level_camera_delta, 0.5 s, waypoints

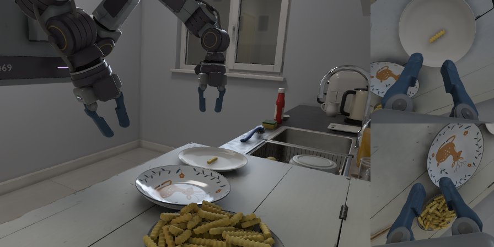R -126 133 551, 34 91 23, 69 -41 60, 20. L 77 133 823, -1 100 0, 99 1 13, 26. Camera 297, 1 22 98, 100 -5 0

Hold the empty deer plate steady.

R515589489524525473500 L516591492500576500500
